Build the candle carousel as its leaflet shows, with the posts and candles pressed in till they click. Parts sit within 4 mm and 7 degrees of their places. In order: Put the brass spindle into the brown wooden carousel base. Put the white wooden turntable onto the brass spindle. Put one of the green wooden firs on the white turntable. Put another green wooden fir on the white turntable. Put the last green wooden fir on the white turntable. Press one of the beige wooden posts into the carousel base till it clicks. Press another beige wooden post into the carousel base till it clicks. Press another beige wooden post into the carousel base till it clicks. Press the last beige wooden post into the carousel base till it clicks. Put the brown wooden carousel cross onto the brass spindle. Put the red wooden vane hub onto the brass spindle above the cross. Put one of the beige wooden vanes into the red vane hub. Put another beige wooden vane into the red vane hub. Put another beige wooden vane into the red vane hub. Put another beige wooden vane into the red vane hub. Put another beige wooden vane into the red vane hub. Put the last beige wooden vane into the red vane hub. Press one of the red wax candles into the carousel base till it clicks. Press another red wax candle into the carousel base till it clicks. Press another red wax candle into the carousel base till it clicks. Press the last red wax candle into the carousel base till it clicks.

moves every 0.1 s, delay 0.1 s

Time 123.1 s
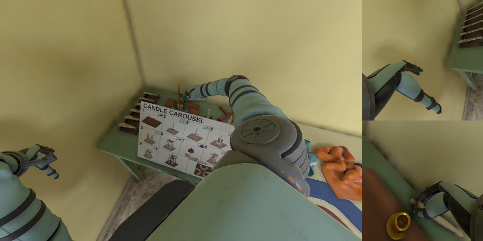C552 R520652421482597514508487599015t512525604i521552605m505553605e559567342 L406601280500600500565501424080t513510603i518411604m503410605e433615223 E459549

hold
hold
R502499498500501500500
R503501497500502500500t501505499i499497500m500497499e497500500
R503501497500502500500
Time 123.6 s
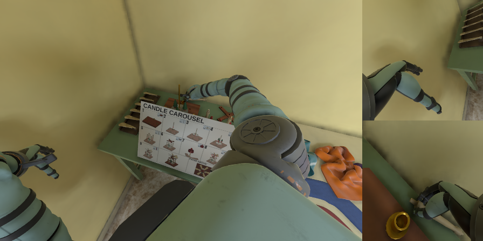C552 R521652421482597514510487599015t512525604i521552605m505553605e560567342 L406601280500600500565501424080t513510603i518411604m503410605e433615223 E459549

R503500497500502500500
R506499497500503500500
R508499497501503500500i499497499
R508499496501503500500
R508499496500503500500t500505499
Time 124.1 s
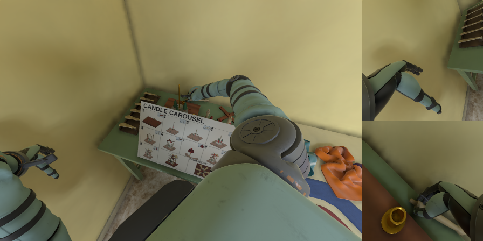C552 R523653421483597515514487598015t513525604i520552606m505552605e561567342 L406601281500600500565501424080t513510603i518411604m503410605e433615222 E459549

R508499497500503499500i499496499
R509499497500503499500t499506499
R509498496500503500500m500497498
R509498496500503500500t499506498
R508499496500503500500i500496499
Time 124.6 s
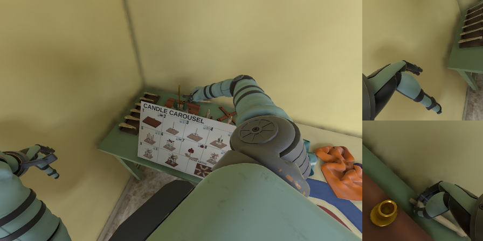C552 R529653419485597516521487597014t512525605i519552606m505552605e564567341 L406601281500600500565501424080t513510603i518411604m503410605e433615222 E459549

R508499497500503500500t500504499i500497499m500498500
R505498498
R502498498500501500500
hold
hold
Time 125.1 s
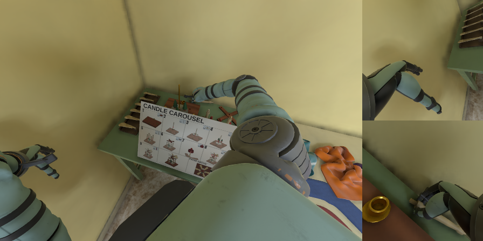C552 R531653418485597517524487596015t512525604i520552606m505552605e566566341 L406601281500600500565501424080t513510603i518411604m503410605e433615222 E459549

R500499498500502500500
R501499498500505500500
R502499497500507500500
R502499497500507500500t500505499i499496499m500497499
R502499498501507500500t500506499
